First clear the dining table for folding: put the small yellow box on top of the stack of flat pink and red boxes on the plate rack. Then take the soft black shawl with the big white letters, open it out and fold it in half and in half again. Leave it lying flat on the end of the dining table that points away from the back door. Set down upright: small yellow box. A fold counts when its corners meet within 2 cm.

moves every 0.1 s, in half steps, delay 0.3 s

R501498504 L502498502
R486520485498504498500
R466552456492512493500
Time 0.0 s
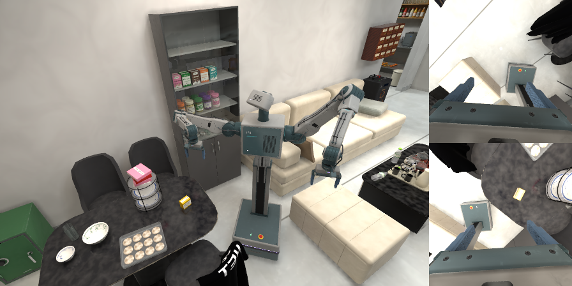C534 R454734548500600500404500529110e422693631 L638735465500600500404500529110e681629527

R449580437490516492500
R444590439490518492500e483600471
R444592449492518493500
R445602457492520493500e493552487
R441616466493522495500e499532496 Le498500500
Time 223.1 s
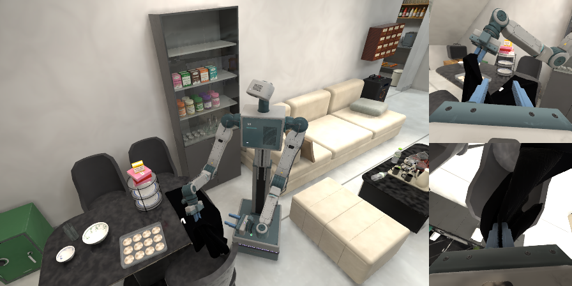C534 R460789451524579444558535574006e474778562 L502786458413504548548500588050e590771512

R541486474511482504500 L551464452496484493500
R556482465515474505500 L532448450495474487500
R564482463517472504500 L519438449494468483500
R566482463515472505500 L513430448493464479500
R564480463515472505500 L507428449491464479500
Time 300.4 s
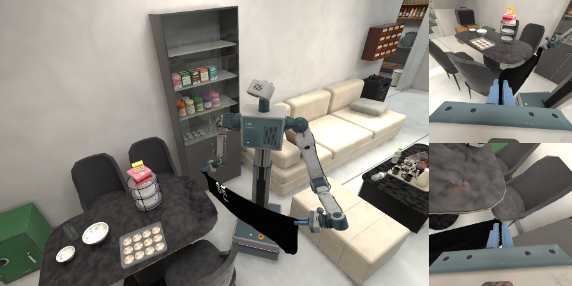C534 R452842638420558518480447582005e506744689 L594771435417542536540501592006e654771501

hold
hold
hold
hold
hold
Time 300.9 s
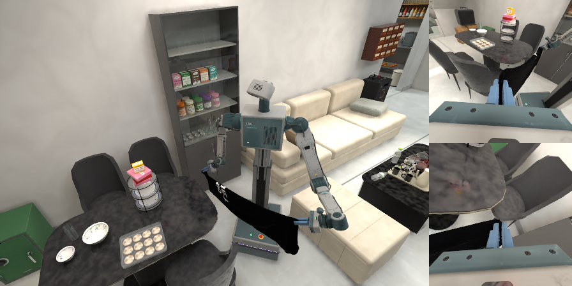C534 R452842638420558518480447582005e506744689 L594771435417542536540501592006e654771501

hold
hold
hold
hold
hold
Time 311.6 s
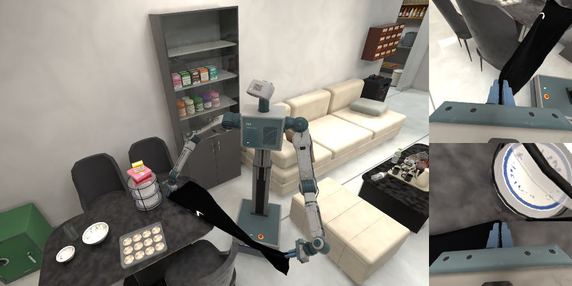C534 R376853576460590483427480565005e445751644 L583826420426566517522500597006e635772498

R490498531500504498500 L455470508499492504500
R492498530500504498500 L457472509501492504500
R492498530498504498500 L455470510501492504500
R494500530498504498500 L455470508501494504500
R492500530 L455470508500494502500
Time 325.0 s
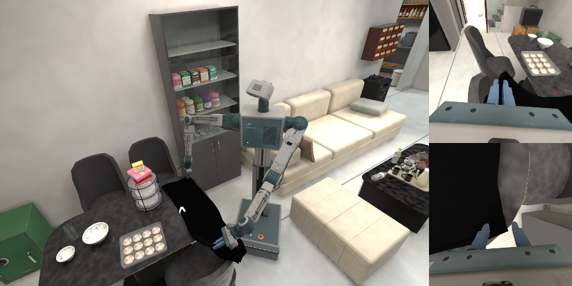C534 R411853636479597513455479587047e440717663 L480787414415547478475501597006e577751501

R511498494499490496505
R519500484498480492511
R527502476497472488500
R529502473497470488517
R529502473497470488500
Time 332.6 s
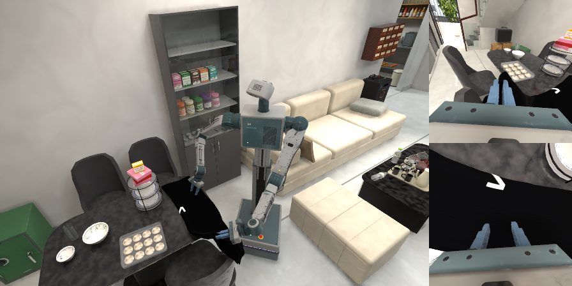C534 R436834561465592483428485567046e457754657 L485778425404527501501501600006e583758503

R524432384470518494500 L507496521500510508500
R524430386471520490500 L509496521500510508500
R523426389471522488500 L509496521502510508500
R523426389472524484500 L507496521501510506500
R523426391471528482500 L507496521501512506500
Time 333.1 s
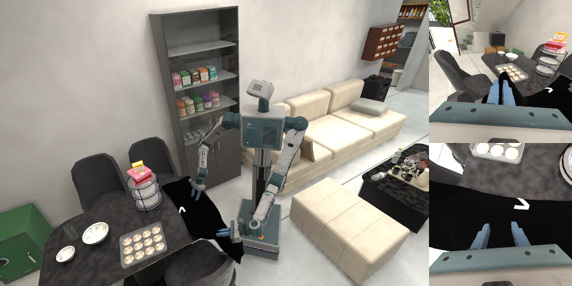C534 R442821535465588467435502576046e464769645 L485778429403523508508501600006e584759503

R521426391473528479500 L506496519499510506500
R521426393474528477500 L507496513499508506500
R522426395476528475500
R522428395479528470500
R522430395483528469500 L503496503
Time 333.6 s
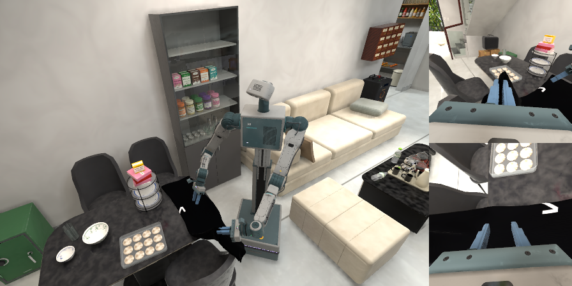C534 R446806510469584456452526584046e469781625 L486778433403518515516501599006e584759503

R523432392486526466500
R527434390490524465500
R531438389494522462500
R533440388500520461500
R540442391504518460500
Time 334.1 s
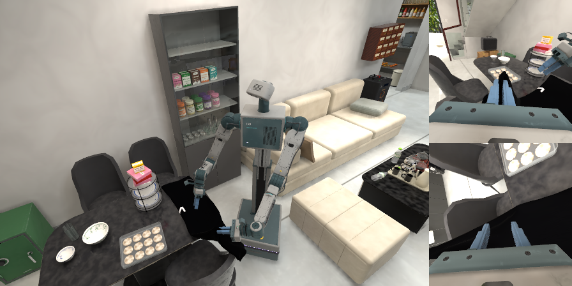C534 R450793489477584451476545586046e474787597 L486778433403517517517501599006e585759503

R542444394508516461500
R548450401512514461500
R552456409516512460500
R554460419520512461500
R555462426522512462500
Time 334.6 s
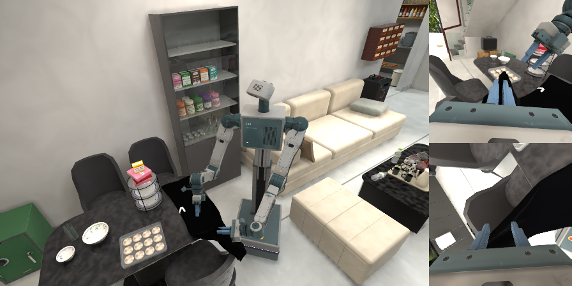C534 R458780462497589454506546589046e479782564 L486778433403517517517501599006e585760503

R558464436525512464500
R561466442525512466500
R565466449528512467500
R562466456526510470500
R545474472520506479500
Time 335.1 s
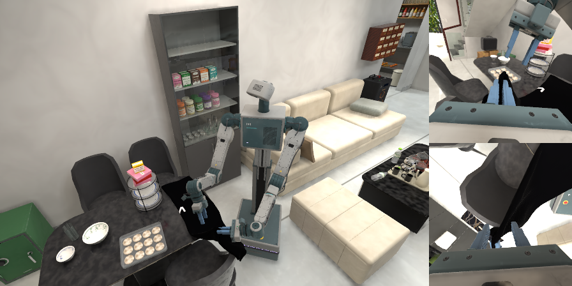C534 R468773446518593467524529593046e484768539 L486778433403517517517501599006e585760503

hold
hold
hold
hold
hold
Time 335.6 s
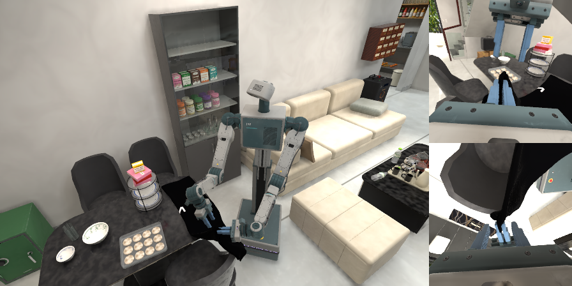C534 R479767437534592482533506594046e487756525 L487778433403517517517501599006e585760503

R502498502
L505494503
hold
hold
hold
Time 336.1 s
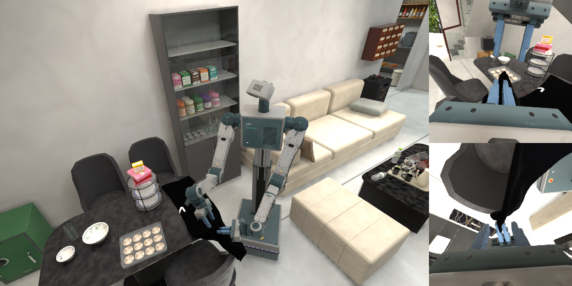C534 R479767438534592481533507594046e487756525 L486778433403517517517501599006e585760503

hold
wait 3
R506510501
R510524498
R513536495
R515538495
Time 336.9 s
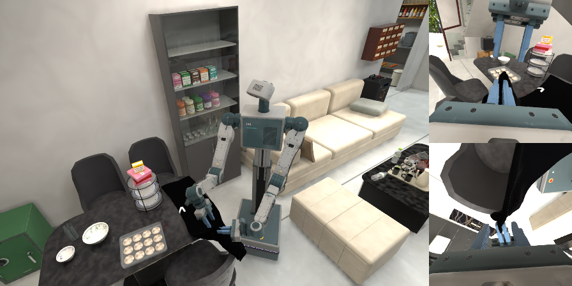C534 R479767438534592481533507594046e487756525 L487778433403517517517501599006e585760504

R517538494
R518538496
R515536495
R513538495
R513538495
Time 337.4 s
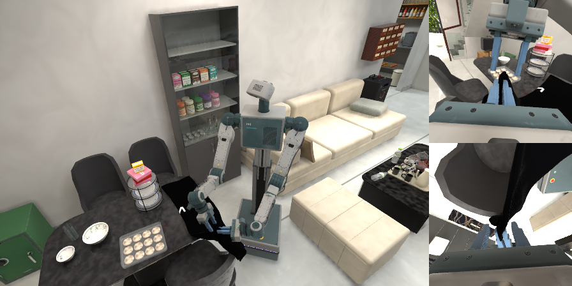C534 R482776436534592481533507594046e489759526 L487778433403517517517501599006e585760504

R513536495
R512524497
hold
hold
hold
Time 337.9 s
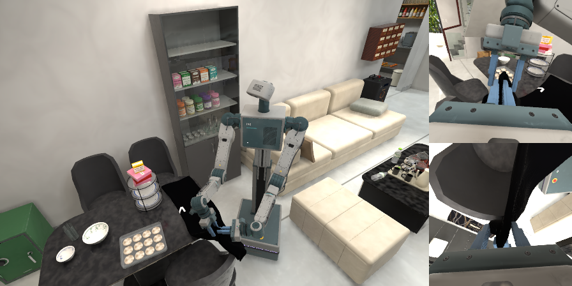C534 R484784435534592481533507594046e492761527 L487778433403517517517501599006e585760504

hold
hold
R502496502500500500488
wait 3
R502496502500500500490
hold
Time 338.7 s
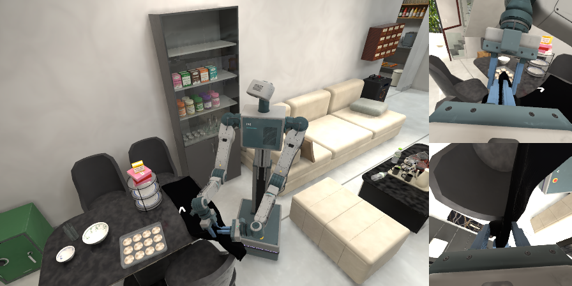C534 R484785434534592481533507594039e492761528 L487778433403517517517501599006e585760504

R502496502500500500497
hold
R503496503500500500490
hold
R503496503498500500494
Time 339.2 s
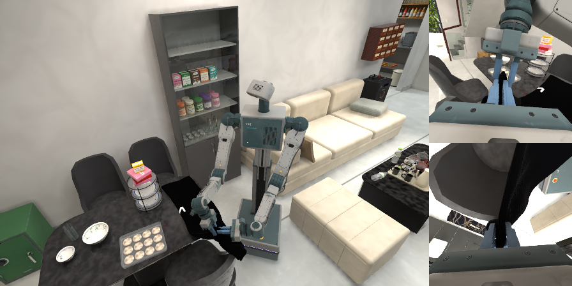C534 R484785434534592482533506594021e492761527 L487778433403517517517501599006e585760504

R502496502498500500494
R503496503500500500495 L502496502500500500500
R503496503500500500495
hold
hold
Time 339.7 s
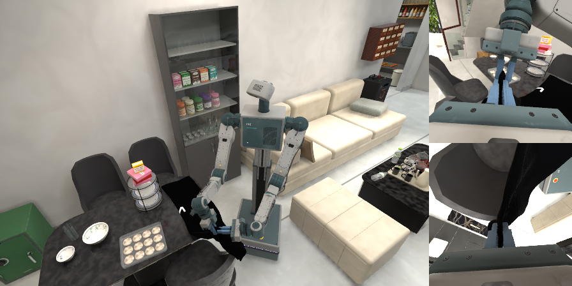C534 R484785434534592481533507594008e492761528 L487778434403517517517501598006e585760504

hold
hold
L502496502500498500517
hold
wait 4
L503498503500500500523
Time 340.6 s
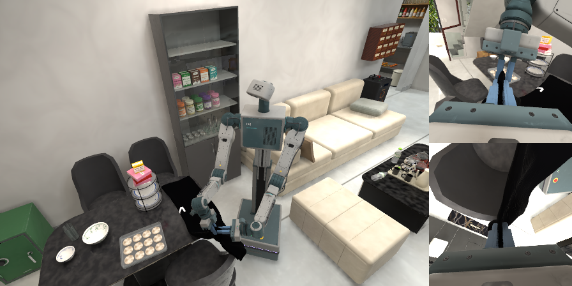C534 R484785434534592481534507594008e492762528 L487778434403517517517501598008e585760504

hold
hold
hold
L502496502500500500523
hold
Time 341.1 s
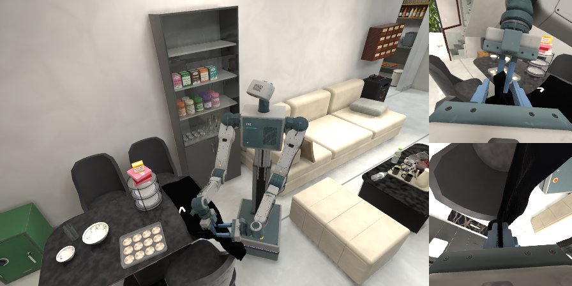C534 R485785435534592481534507594008e492762528 L487778433403517517517501599046e585760504

hold
L503496503
R502496502
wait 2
R494486518500504500500 L528490498500500500508
R485476534500506498500 L554484494500500500516
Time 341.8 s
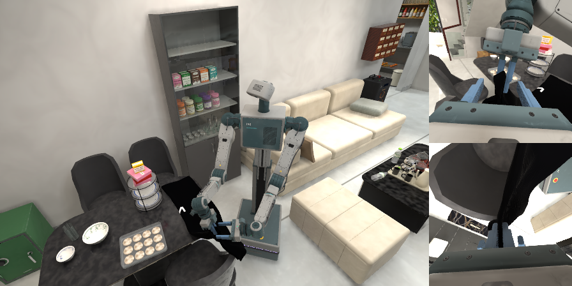C534 R485785435534592481534507594008e492762528 L487778433403518517517501599069e585760503

R477468546497508497500 L576478491
R478466550497508497500 L578476493498500500522
R478466550497508497500 L577480497496502499500
R478468548499510496500 L574486500492506493511
R475470546499510496500 L571492507485510489500
R475470546499510496500 L570494511480514484503
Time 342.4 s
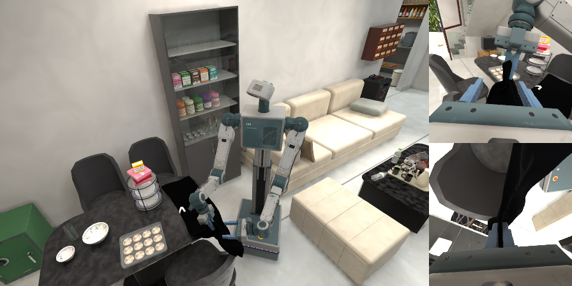C534 R481781441535591478538508592008e489765533 L497775432403518516517501599084e590765505

R476470548497508497500 L570498519476514483500
R476466550497510497500 L570498521475516481504
R477466552497510495500 L571498523475516481500
R477466552497510497500 L570498521475516481504
R475468553497510497500 L572500519475516481500
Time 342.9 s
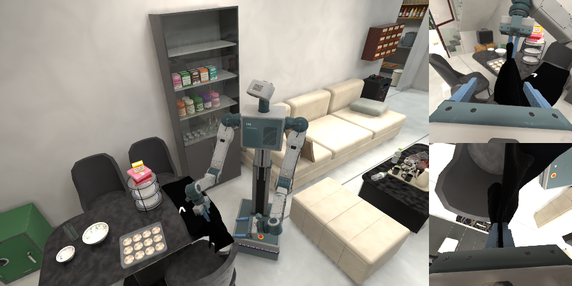C534 R475775451535590475544508589008e482769540 L512774433406528520524510597098e598770506

R477470552495510497500 L570500519475516481504
R475468553495510497500 L570500519475516481500
R475468553495510497500 L567500518475514481500
R475466553497510497500 L548498514482510485500
R477468552497510497500
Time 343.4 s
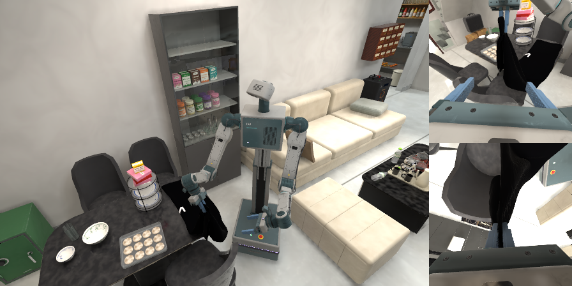C534 R470769462536588470550509586008e473771550 L527774437414546524537523590110e604773507

R477468552495510497500
R476468550495512497500
R476470550495510497500
R478468548495510497500
R480470547495510497500
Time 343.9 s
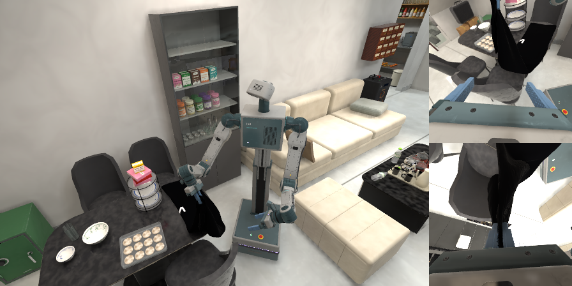C534 R464762473535587465556510582008e461770562 L536775440421556524546529584110e607775508

R481470545493510497500
R481470545493510497500
R479470546494508499500
R479472546494510499500
R479472544494510499500
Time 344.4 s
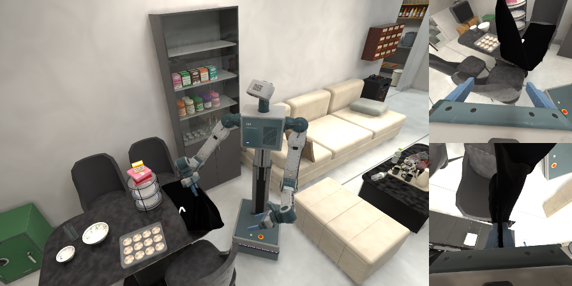C534 R458756483534584459562512577008e449766576 L536775440421556524546529584110e607775508

R481472543493510497500
R482470541495508497500
R488478531
R496488517498504498500
hold
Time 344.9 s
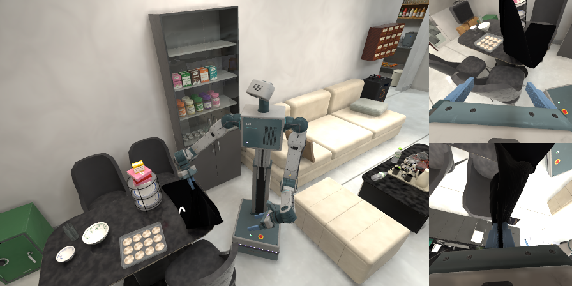C534 R453751492532582453567515572008e436756593 L536775440421556524546529584110e607775508

R504496499
hold
hold
hold
hold
